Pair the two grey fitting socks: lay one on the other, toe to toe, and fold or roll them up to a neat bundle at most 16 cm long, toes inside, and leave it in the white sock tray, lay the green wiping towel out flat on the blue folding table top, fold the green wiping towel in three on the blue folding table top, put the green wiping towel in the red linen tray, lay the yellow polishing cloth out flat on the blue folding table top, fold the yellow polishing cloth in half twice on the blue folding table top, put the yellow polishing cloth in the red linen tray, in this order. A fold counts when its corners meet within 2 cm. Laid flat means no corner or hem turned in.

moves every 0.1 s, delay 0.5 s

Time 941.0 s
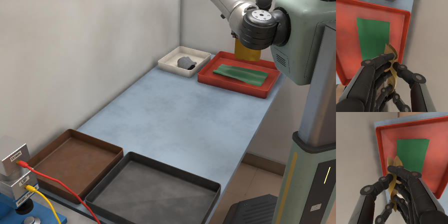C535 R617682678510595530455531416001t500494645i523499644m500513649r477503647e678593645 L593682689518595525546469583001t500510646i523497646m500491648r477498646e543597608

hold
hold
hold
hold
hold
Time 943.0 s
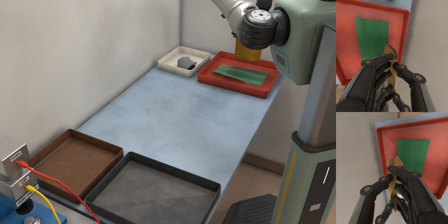C535 R617681677510595530455531417001t500494645i523499644m500513649r477503647e678593645 L593682689519595525546469583001t500510646i523497646m500491648r477498646e543597608

R502506504e496498499 L503506505
R502508503 L503507505
R502507504e496499500 L502507504
R503507504 L502508503
R503507503 L502508503
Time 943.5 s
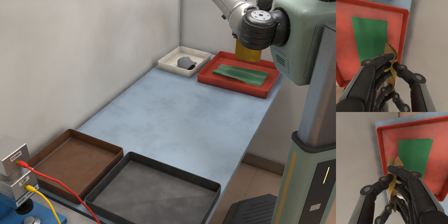C535 R618684680510595530455531417001t500494645i523499644m500513649r477503647e678592645 L595685691518595525546469583001t500510646i523497646m500491648r477498646e547599609

R504509502500501500500 L502508503
R503509502 L502507503
R502508502 L501508502
R501508501 L501509501
R501508500500500499500 L500509500
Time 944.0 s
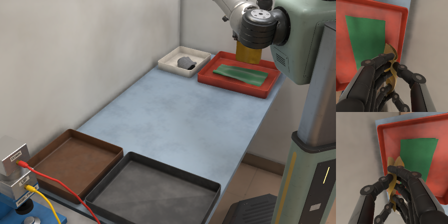C535 R620689683510595530454531417001t500494645i523499644m500513649r477503647e677592645 L596690695519595525546469583001t500510646i523497646m500491648r477498646e551602611

R501509500 L500509499501499500500
R500509498501500499500 L499509497
R499508496 L498508496502500500500
R498507493501500499500 L497507494
R497507492501500499500 L495506493502500500500
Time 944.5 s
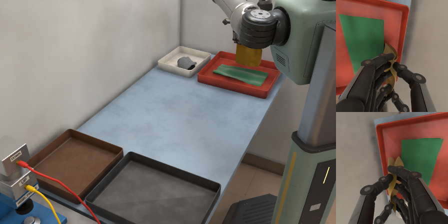C535 R621694684511595530454531417001t500494645i523499644m500513649r477503647e677595645 L597694696519595525546469583001t500510646i523497646m500491648r477498647e554606612

R497506492502500499500 L495505492
R496505491 L495505492502500499500
R496504490501500499500 L496504491
R496503490502500499500 L495503490
R496502490 L495502490501499499500
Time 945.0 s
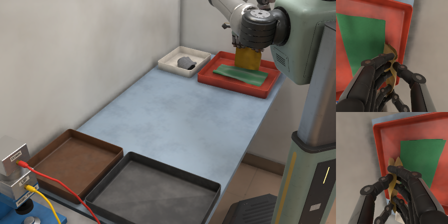C535 R620699682513594531455533417001t500494645i523499644m500513649r477503647e674598646 L596699694518594527546467583001t500510646i523497646m500491648r477498647e550608611

R495502490501501499500 L495503490502500499500
R495502490501501499500 L495503491502500499500
R496502490502500500500 L495502491
R496503491 L495502490501500499500
R497503490501500499500e489500497 L496502490502500499500
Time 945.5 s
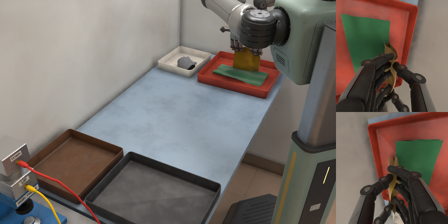C535 R617702678514593534455536418001t500494645i523499644m500513649r477503647e671599645 L594702690520593530545465582001t500510646i523497646m500491648r477498647e542609609

R496503491502500499500 L496504491
R495503491502500499500e487499497 L496504491501500500500
R497504491e486498496 L497504491502500499500
R497506491501500499500 L497505492502500499500
R498506491502500499500 L496507491501500499500
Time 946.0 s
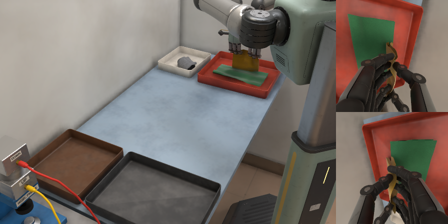C535 R615704674516592536456539419001t500494645i523499644m500513649r477503647e666600645 L591704686521592533544461581001t500510646i523497646m500491648r477498647e534611605

R497505492 L496506493502500499500
R498507492502500500500e489504498 L496507493
R498507493502500499500 L497507493502500500500
R498507493 L497507493502500499500
R498508492501500499500 L497508492
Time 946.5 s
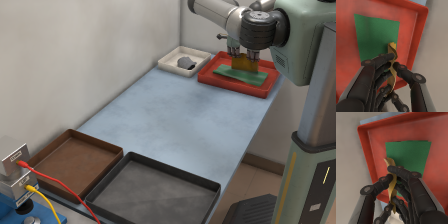C535 R612706669517591538456542420001t500494645i523499644m500513649r477503647e660600643 L589707682522591535544458580001t500510646i523497646m500491648r477498647e529613603

R498507493502500499500 L497507494501500499500
R499507493 L497507494502500499500
R498507494502500500500 L497507493
R498507493502500499500 L497507493502500500500
R498507493502500499500 L497507493502500499500
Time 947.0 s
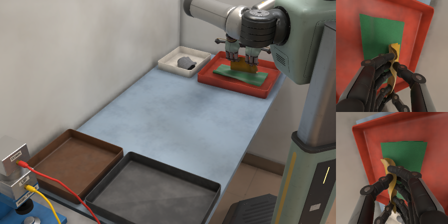C535 R611711666519589541457545421001t500494645i523499644m500513649r477503647e655602642 L587711678524590537543456579001t500510646i523497646m500491648r477498647e525615600

R498507493502500499500 L497507494502500499500
R498507494502500499500 L498507494502500499500
R499507494 L498507494502499499500
R499508494502500500500 L498508494502500499500
R498508494502500499500 L498508494
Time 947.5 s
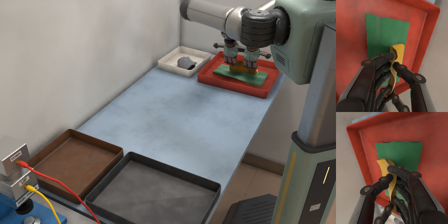C535 R609715663520588544458548423001t500494645i523499644m500513649r477503647e650606640 L585715675525588540543453577001t500510646i523497646m500491648r477498647e521618597

R498508494502500499500 L498507494502500499500
R498508494502500499500 L498507494
R498508494 L498508494502500499500
R498507493502500500500 L498507494
R498507493 L498507493
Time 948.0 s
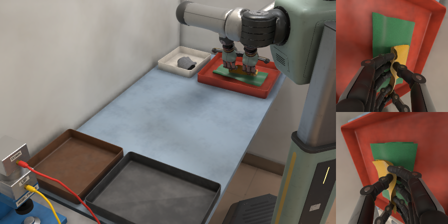C535 R607720660522586546459551425001t500494645i523499644m500513649r477503647e646610638 L584720672527586543542450576001t500510646i523497646m500491648r477498647e518621594

R498507492 L498506493
R498505492 L498504493
R498503492 L497503493
R498501493 L497502493
R499500494 L498500494
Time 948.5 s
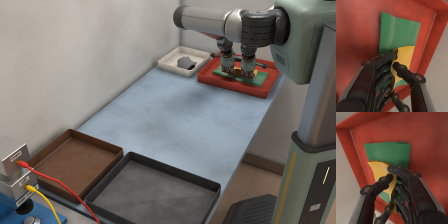C535 R606724657523584549459554426001t500494645i523499644m500513649r477503647e641615636 L582724669528585545541447574001t500510646i523497646m500491648r477498647e515625592

R500499496 L500499497
L501499499
hold
hold
hold
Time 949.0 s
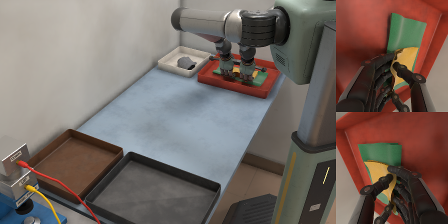C535 R604726654523584549459554426001t500494645i523499644m500513649r477503647e639617634 L580726666528585545541447574001t500510646i523497646m500491648r477498647e513626589

hold
R502499499
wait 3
Lt500487494m500510496r500504498
Rt500506496i500504501m500491496r500499498 Lt500492496i500500499m500506497r500500499
Rt500495499i500513502m500499497r500508500 Lt500502498i500492500m500497498r500491500
Rt500487500i500518502m500505498r500514500 Lt500509499i500486500m500491498r500486500
Rt500486500m500506498r500514500 Lt500510500i500486501m500491499r500485500
Li500491500m500492500r500490500
Rt500494500r500504500 Li500496500m500496500
Rt500498500m500501500 Lt500502500i500499500m500499500r500499500
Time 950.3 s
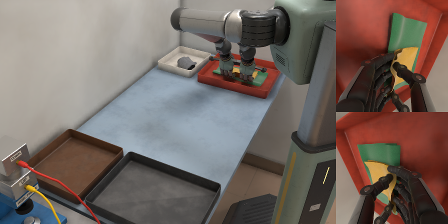C535 R604726654523584549459554426002t500493645i523503645m500513648r477505646e639616634 L580726666528585545541447574002t500510645i523495646m500491648r477495647e513626589

Ri500501500
hold
hold
hold
hold
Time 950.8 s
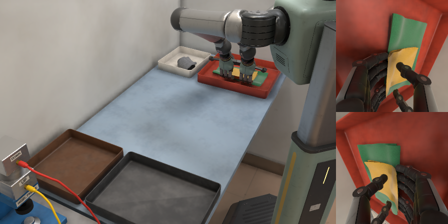C535 R604726653522584549459554426021t500480645i523518647m500518646r477518646e639616634 L580726666528585545541447574020t500520645i523482647m500482647r477482646e513625589

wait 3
L500499499
R501499498 L500499498
R500499496 L499499497
R499499495500500499500 L499499495
R499499495 L498499494
R499499495 L498499494
R499499495 L499499496
R500499496 L500499497
L500499497
R501499499
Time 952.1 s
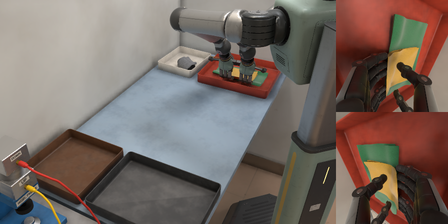C535 R603726652523584549460554426021t500480645i523518647m500518646r477518646e638617634 L579726664528585545541447574020t500520645i523482647m500482647r477482646e511625588

hold
hold
R501499499
R500497498 L501497499
R500495497499500500500 L501495498
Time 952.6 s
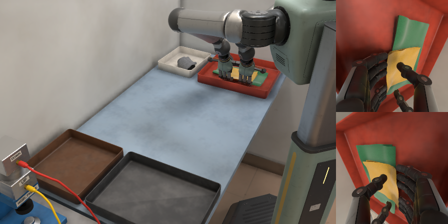C535 R603726651523584549460554426021t500480645i523518647m500518646r477518646e637617633 L578726662528585545541447574020t500520645i523482647m500482647r477482646e510625587

R500495497 L500494498
R500495497500500501500 L500494498
R499495496500500501500 L500494497499500501500
R500494497e499493500 L501493497
R500494498499500501500 L501493498e500494502
R500493498 L500494499
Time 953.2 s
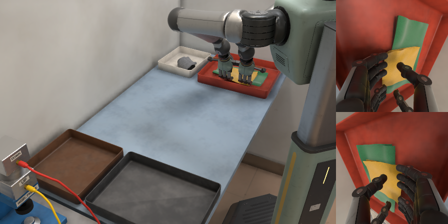C535 R602724650523585548460553426021t500480645i523518647m500518646r477518646e637616633 L578725662528585545541447574020t500520645i523482647m500482647r477482646e510624586

R501493499e499492500 L501493499499500500500
R501494499499500500500 L501494499499500501500
R501494499498500501500e502491501 L500494500499500501500
R501495499498500501500 L501494500498500501500
R501493500498500501500 L501493500498500501500
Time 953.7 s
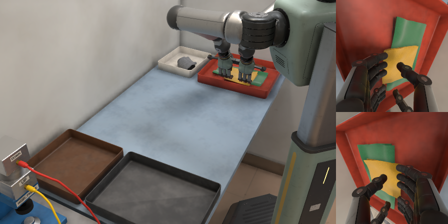C535 R601722649522585547459552425021t500480645i523518647m500518646r477518646e637613633 L577722661527585544541448575020t500520645i523482647m500482647r477482646e509622586

R502493500498500501500 L501493500498500501500
R502494499e504493502 L501493500498500501500
R502494499499500501500 L500493500
R501493499498500501500 L500494500499500501500
R501493499498500501500 L500494499498500502500
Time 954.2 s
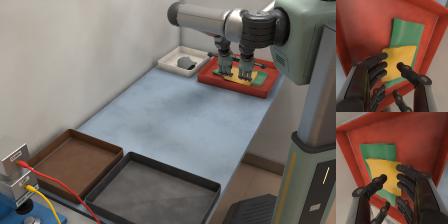C535 R601718649521587545458549423021t500480645i523518647m500518646r477518646e638609634 L577719661526587541542451576020t500520645i523482647m500482647r477482646e510619587

R502494499498500501500 L501493500
R503493499 L501493501498500501500
R502493499499500501500 L501493500
R501493499498500501500 L500493500499500501500
R502494499498500501500 L499494500498500501500
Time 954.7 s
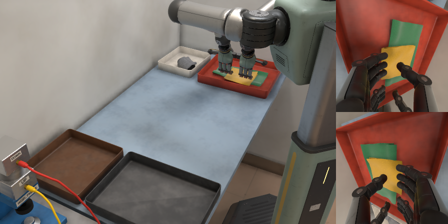C535 R601716648519589542458546422021t500480645i523518647m500518646r477518646e640605635 L577716661525589539543454578020t500520645i523482647m500482647r477482646e511616589

R502494499 L500493500498500501500
R502494499499500501500e504493501 L501493500
R503493499498500501500e503490500 L501494500499500501500
L500496500
hold
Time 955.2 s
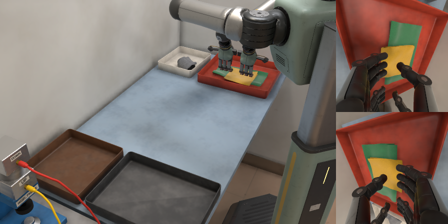C535 R602712648518590539457543421021t500480645i523518647m500518646r477518646e643603637 L576712662523590536544457579020t500520645i523482647m500482647r477482646e512614590

hold
L501499499
hold
hold
hold
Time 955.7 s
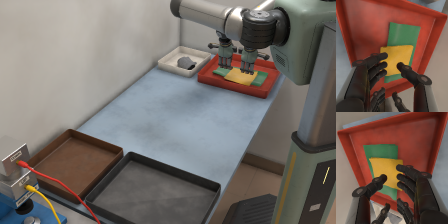C535 R602710648517591538457541420021t500480645i523518647m500518646r477518646e645599637 L576710662522591535544459580020t500520645i523482647m500482647r477482646e512612590

hold
R503496498499500501500t500497500i500503500m500503500r500503500 L499496496499499501500t500503500i500497500m500497500r500497500
R505492497499498501500t500494500i500507500m500506500r500507500 L497493491498498501500t500506500i500494500m500494500r500494500
R509488495498497501500t500491500i500510500m500510500r500510500 L496488486498497502500t500509500i500491500m500490500r500490500
R510486493497496502500t500489500i500511500m500511500r500511500 L495485482498496503500t500511500i500489500m500489500r500489500
R511485494497496502500t500488500i500512500m500512500r500512500 L495484481497495503500t500512500i500488500m500488500r500488500
R511485495497496501500t500487500i500512500m500512500r500512500 L494484481497495503500t500513500i500488500m500488500r500488500
R511485494497496501500t500487500i500512500m500512500r500512500 L493485482497495503500t500513500i500488500m500488500r500488500
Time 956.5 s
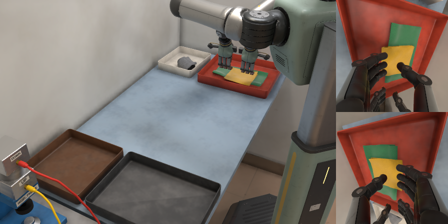C535 R603709648516592537457540419025t500478645i523520647m500520646r477520646e647598637 L575709661521592534543460581024t500522645i523480647m500480647r477480646e511611590

R511485493497496502500t500487500i500512500m500512500r500512500 L493485482497495503500t500513500i500488500m500488500r500488500
R511486493496496502500t500488500i500511500m500511500r500511500 L494484481496495502500t500512500i500489500m500489500r500489500
R512486493496496502500e520487502 L494483482497496502500i500492500
R511485492497496501500 L494483483497496503500
R511485492497496501500 L493483483497495503500
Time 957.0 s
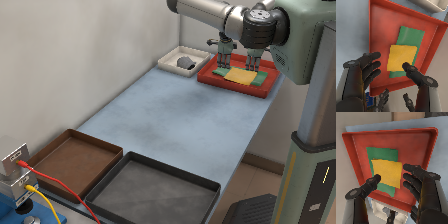C535 R608701644511594533463535414057t500462645i523537647m500537647r477537647e656592640 L571701651513594531538466586057t500538645i523463647m500463647r477463647e508605586

R510485493497496502500 L493484482496495503500
R511485494497496502500 L494485482496496503500
R511485494497496501500 L494485483497496503500
R510486494497496501500 L494485483497495503500
R508488494497496501500 L495487486497496502500
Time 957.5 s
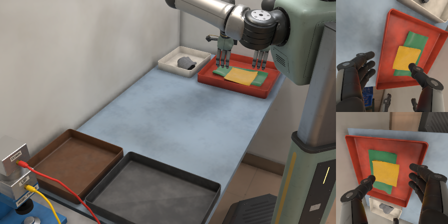C535 R613694641505596528468528409079t500451645i523548647m500547647r477548647e667585641 L566693641506596527531472591078t500549645i523452647m500453647r477453647e506598582

R507491496498497501500 L497491489498497502500e501491498
R504495498 L498495494
L500498498
hold
hold
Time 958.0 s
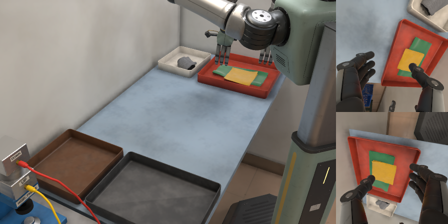C535 R619686637500597522476522405079t500451645i523548647m500548647r477548647e678580641 L562685632500598521524479595079t500549645i523452647m500453647r477453647e505593579

hold
hold
hold
hold
hold
